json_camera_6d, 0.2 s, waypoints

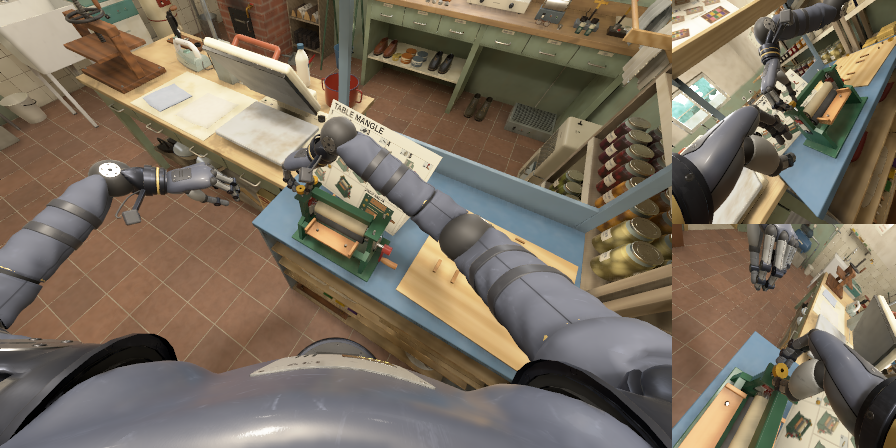R -96 -98 657, -1 54 84, -89 -39 24, 19, tips 15 30 124, 23 63 125, 7 63 125, -10 43 56, -22 42 51. L -275 -65 620, 41 34 85, -84 50 20, 20, tips 15 -30 125, 24 -64 126, 7 -64 126, -10 -40 66, -22 -39 59. Base. Camera 746, 0 -52 -85
{"right": {"position": [-0.096, -0.098, 0.657], "rotation": [-0.459, 0.746, -0.482, -0.888, -0.393, 0.239], "gripper": 0.019, "thumb": [0.015, 0.030, 0.124], "index": [0.023, 0.063, 0.125], "middle": [0.007, 0.063, 0.125], "ring": [-0.010, 0.043, 0.056], "little": [-0.022, 0.042, 0.051]}, "left": {"position": [-0.275, -0.065, 0.620], "rotation": [0.352, 0.798, -0.489, -0.844, 0.497, 0.203], "gripper": 0.020, "thumb": [0.015, -0.030, 0.125], "index": [0.024, -0.064, 0.126], "middle": [0.007, -0.064, 0.126], "ring": [-0.010, -0.040, 0.066], "little": [-0.022, -0.039, 0.059]}, "base": [0.000, 0.000, 0.000]}

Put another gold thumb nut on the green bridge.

{"right": {"position": [-0.096, -0.095, 0.661], "rotation": [-0.467, 0.737, -0.489, -0.884, -0.395, 0.250], "gripper": 0.003, "thumb": [0.016, 0.039, 0.122], "index": [0.022, 0.057, 0.123], "middle": [0.007, 0.059, 0.123], "ring": [-0.010, 0.043, 0.056], "little": [-0.021, 0.041, 0.051]}, "left": {"position": [-0.275, -0.065, 0.620], "rotation": [0.352, 0.798, -0.489, -0.844, 0.497, 0.203], "gripper": 0.020, "thumb": [0.015, -0.029, 0.125], "index": [0.024, -0.064, 0.126], "middle": [0.007, -0.065, 0.126], "ring": [-0.010, -0.040, 0.065], "little": [-0.021, -0.039, 0.059]}, "base": [0.000, 0.000, 0.000]}
